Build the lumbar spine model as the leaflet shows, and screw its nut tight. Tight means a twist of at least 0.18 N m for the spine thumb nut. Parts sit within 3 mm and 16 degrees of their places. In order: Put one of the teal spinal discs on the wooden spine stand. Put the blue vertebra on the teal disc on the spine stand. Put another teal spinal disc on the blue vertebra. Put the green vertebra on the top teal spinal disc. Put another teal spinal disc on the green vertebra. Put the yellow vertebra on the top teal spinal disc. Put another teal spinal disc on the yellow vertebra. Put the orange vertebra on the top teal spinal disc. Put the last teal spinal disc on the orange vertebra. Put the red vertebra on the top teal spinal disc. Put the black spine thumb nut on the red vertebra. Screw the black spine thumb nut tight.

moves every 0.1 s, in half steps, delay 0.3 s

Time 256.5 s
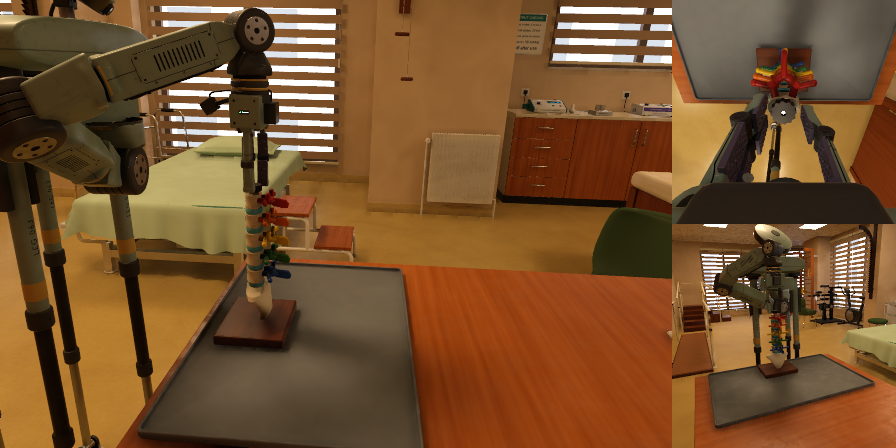C519 R463552456499600499499499400040e389524418

R500500500
hold
R500500500500500500496
R500500500
R500500500500500500480
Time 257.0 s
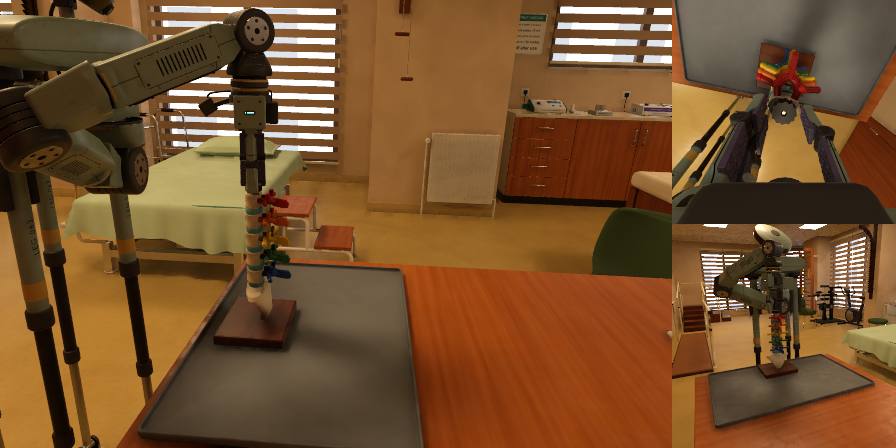C519 R464552456499600499513499401040e391527417

hold
hold
hold
hold
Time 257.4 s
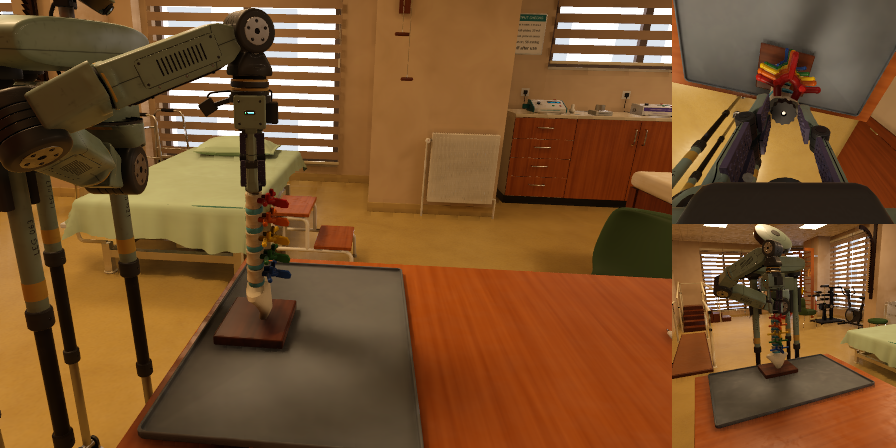C519 R464552456499600499513499401029e391527417

hold
hold
hold
hold
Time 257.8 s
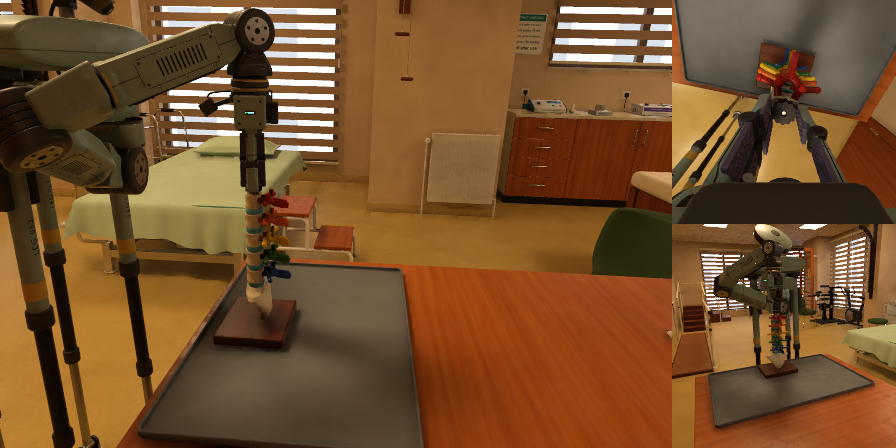C519 R464552456499600499513499401028e391527417

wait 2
R502500499500508500500
R502500499500516500500
R502500499500524500500
R502500499500528500500
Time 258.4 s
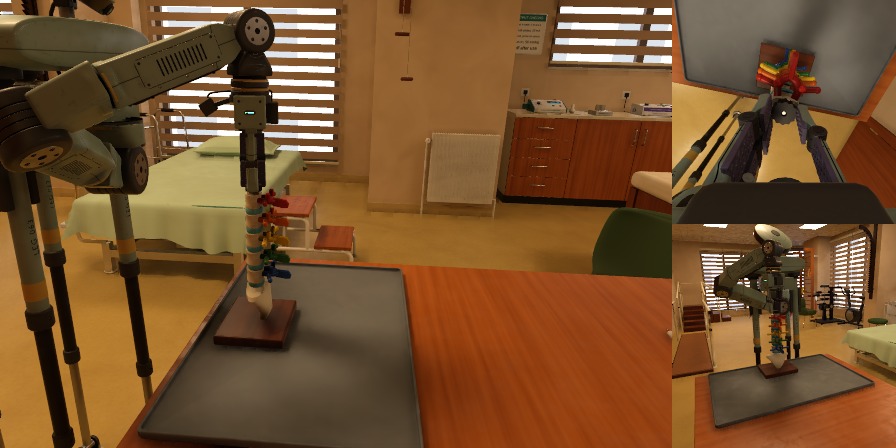C519 R464552456499600499513499401028e391527417

R502500499500532500500e488478507
R500502500500534500500
R500500500500532500500
R500500500500530500500
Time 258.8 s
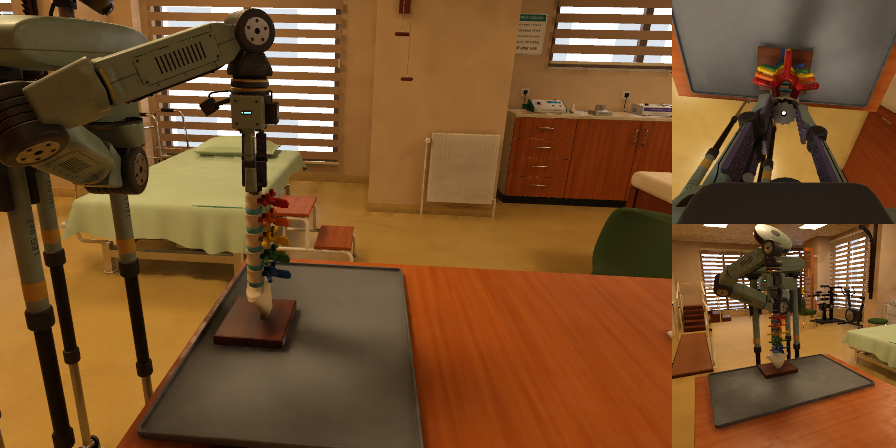C519 R464552456499600499498499400028e390525418

R500500500500526500500
R500500500500520500500
hold
hold
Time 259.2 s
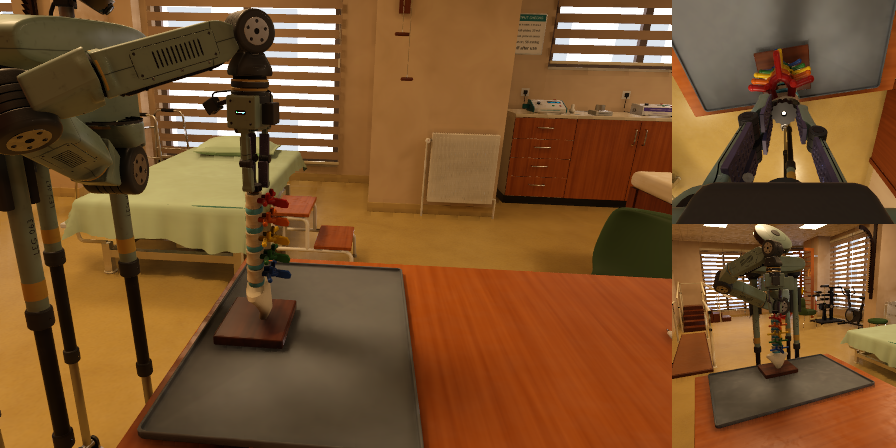C519 R463552456499600500474499404028e387521419

hold
R500500500500506500500
R502502499500514500500
R500502500500524500500
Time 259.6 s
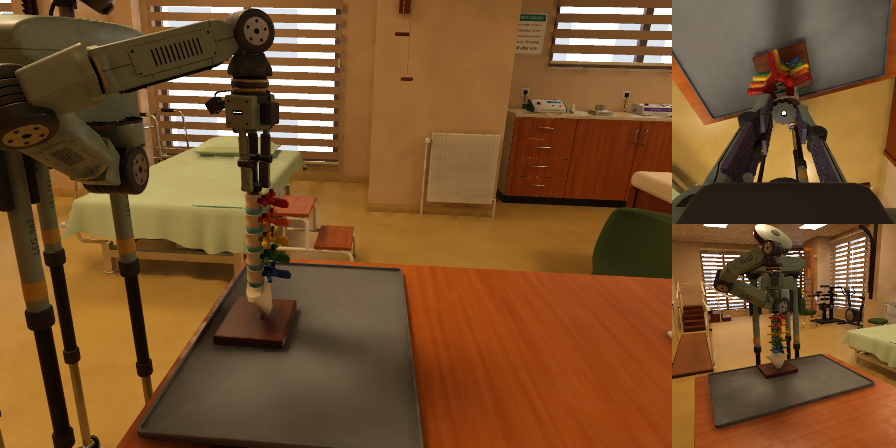C519 R463552456499600500465499406028e387520420

R500502500500530500500
R500502500500532500500e495494503
R500502500500532500500e503506498
R500502500500532500500
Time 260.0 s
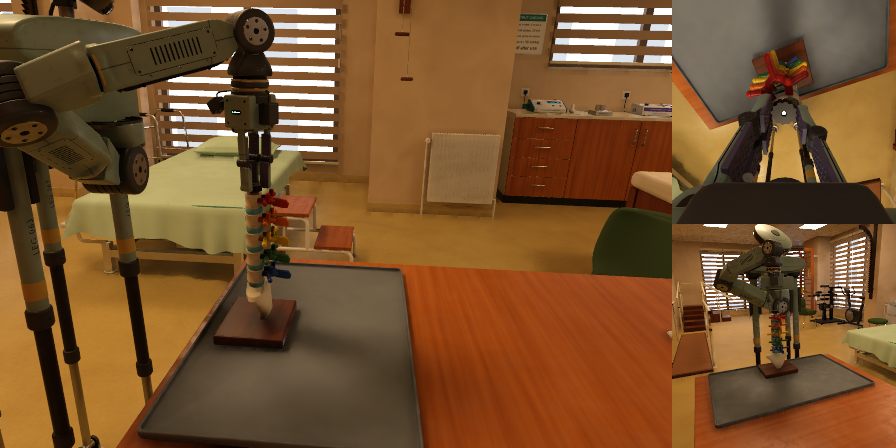C519 R463552456499600500456499410028e386519420

R500502500500532500500
R500502500500524500500
R500502500500518500500
hold
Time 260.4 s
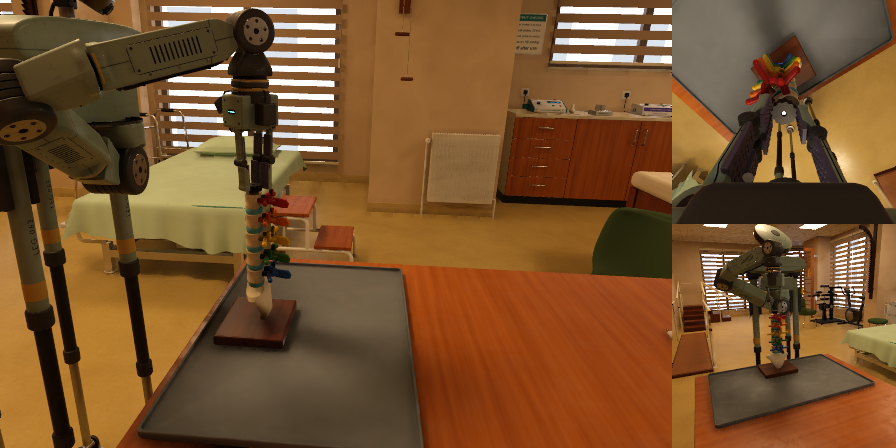C519 R463552456499600500435499424028e385518421

hold
hold
R500502500500508500500e503506498
R500502500500516500500e507512493
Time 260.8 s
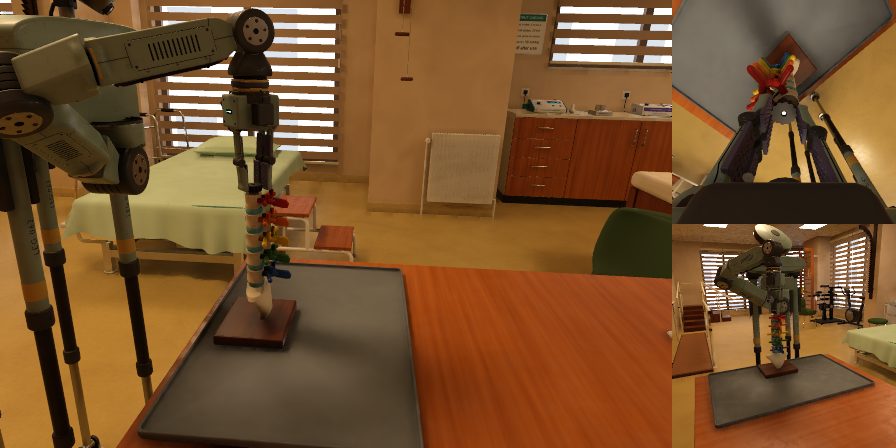C519 R463552456499600500425499433028e384516421

R500502500500522500500e509514492
R500502500500528500500
R500502500500532500500
R500502500500532500500e502502499
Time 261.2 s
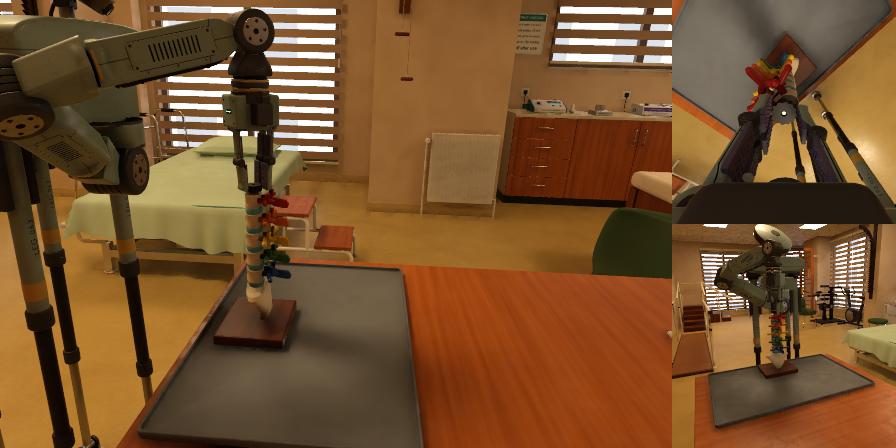C519 R463552456499600500421499438028e385517421

R500502500498532501500e509516492
R500502500498530501500
R500502500500524500500
R500502500500518500500
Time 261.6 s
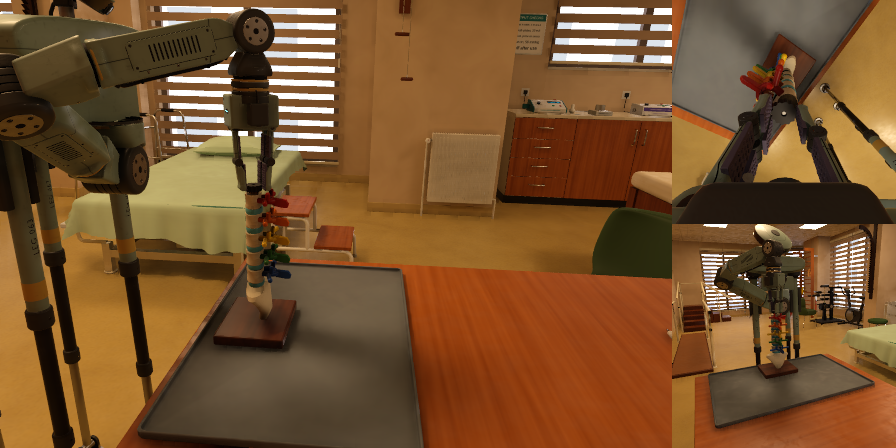C519 R463552457499600500410499457028e385518421

R499502498500510500500
hold
hold
R500502500500506500500
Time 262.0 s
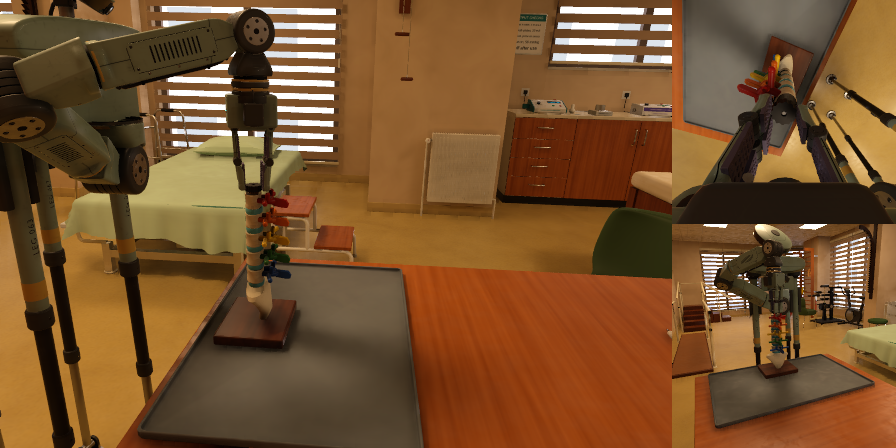C519 R464552457499600500403499475028e385517421

R500502500500514500500
R500502500500522500500e503506498
R500502500500528500500e509516492
R500502500500532500500
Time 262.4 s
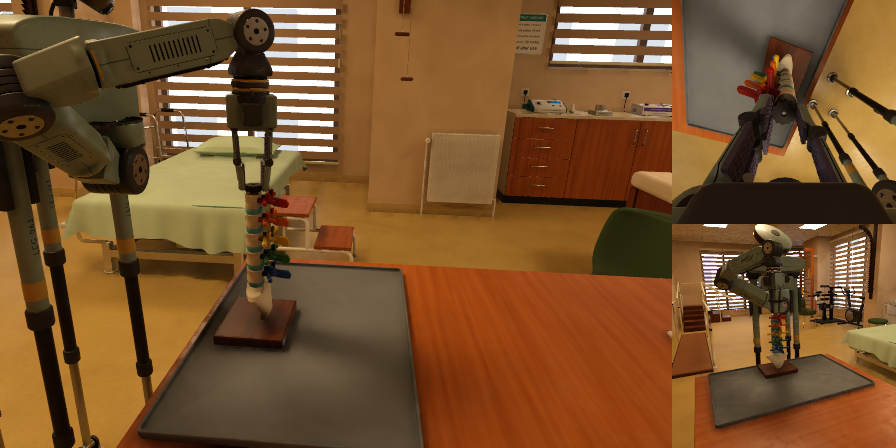C519 R464552457499600500402499479028e385517421

R500502500500532500500
R499502498500532500500e502504499
R497502499500532500500e509518492
R499502498500524500500
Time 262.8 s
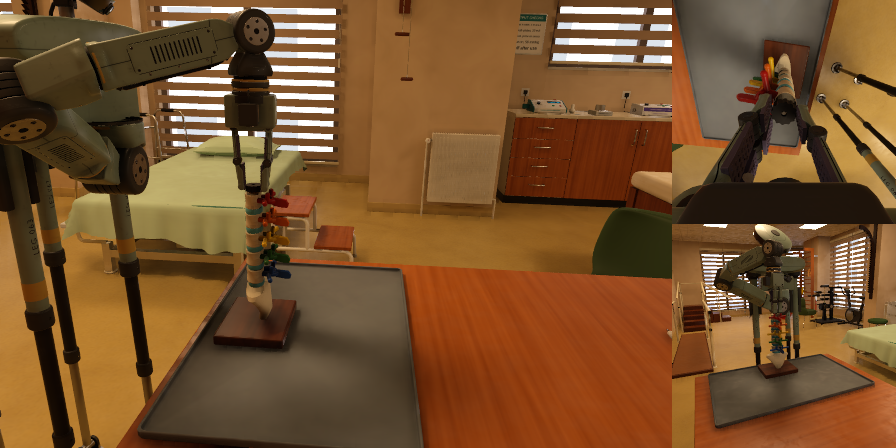C519 R464552457499600501400499499028e385518421

R500502500500516500500
R500502500500510500500
hold
hold
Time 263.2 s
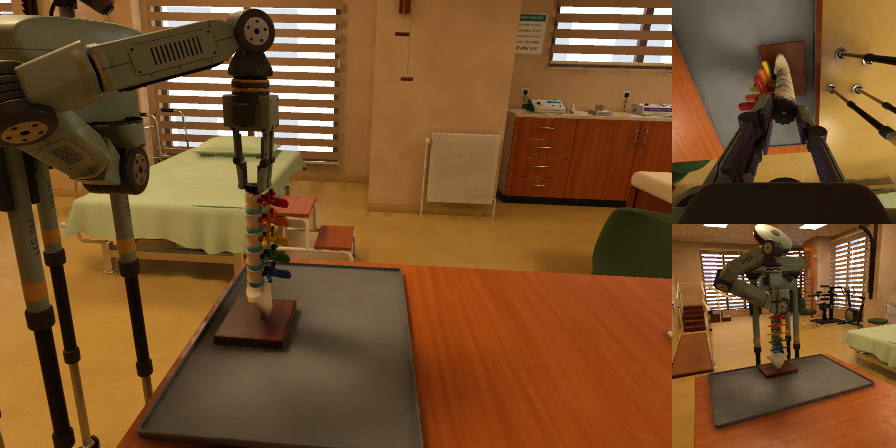C519 R464552457500600501402499521028e386519420

R499502498498506501500
R499502498498514501500
R497502499500522500500
R497502499500528500500e499504498
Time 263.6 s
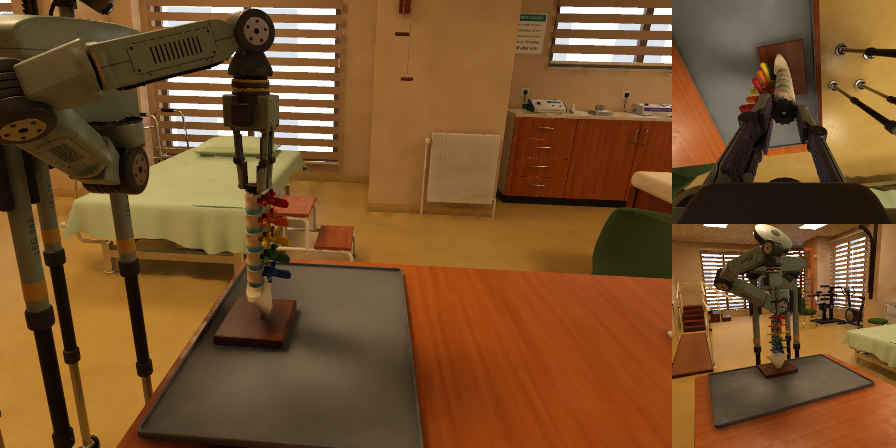C519 R464552457500600501403500525028e386518420

R499502498500532500500e507516493
R499502498500532500500
R499502498500532500500
R499502498498530501500
